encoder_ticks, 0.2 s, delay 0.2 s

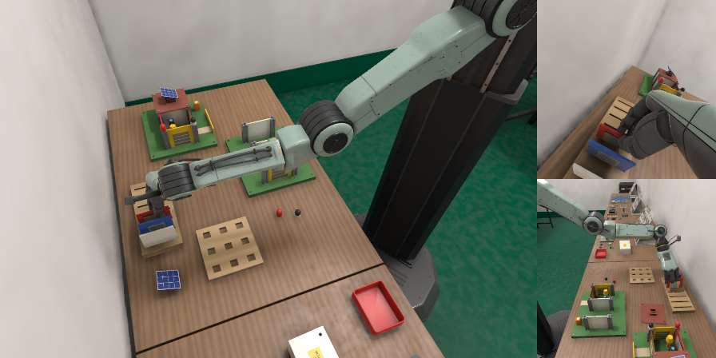R joints 33 49 38 -38 -76 98, 646 -502 883, 20 -11 -97, -50 -86 0, 0, tips 20 46 148, 31 65 150, 8 66 149, -14 48 77. Torso joints 680. Base. Camera 914 95 1675, -52 -41 -75, -63 78 1
2418,2604,2486,1621,1185,3163,0,20,46,148,31,65,150,8,66,149,-14,48,77,680,0,0,2048

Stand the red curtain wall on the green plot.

2419,2592,2547,1628,1147,3132,0,21,60,144,29,58,147,7,59,146,-14,48,72,680,0,0,2048
